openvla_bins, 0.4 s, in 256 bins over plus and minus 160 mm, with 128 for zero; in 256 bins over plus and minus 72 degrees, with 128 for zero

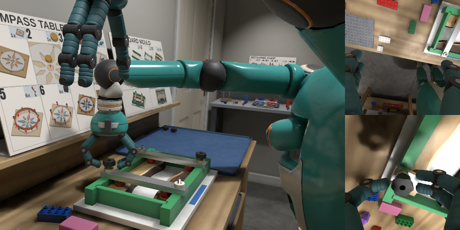R -161 133 713, -5 98 18, 99 2 14, 40, tips 0 -29 130, 12 28 131, -12 28 131. L -94 -60 389, -5 98 19, 20 -18 96, 126, tips 0 75 145, 12 -74 147, -12 -74 147. Base. Camera 1218, 5 -98 -19

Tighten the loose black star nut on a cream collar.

128 128 128 128 128 128 50 128 134 128 128 122 128 128 121 128 128 128 128 128 128 128 255 128 128 128 128 128 128 128 128 128 128 128 128
